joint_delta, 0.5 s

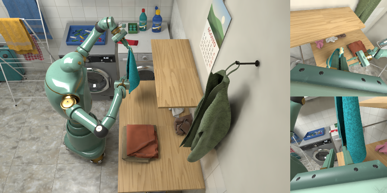R joints 101 48 -79 118 130 -38 -14, 445 -2 1189, 10 94 -34, 99 -11 0, 26. L joints 140 36 -75 90 135 -101 61, 488 110 1410, 61 -42 -67, -57 -82 0, 3. Torso joints 309. Base. Camera 500 -1130 2450, 6 60 -80, 100 -6 3

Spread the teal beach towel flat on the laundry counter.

R492500484499501514478500 L490510489519489522493497 T509
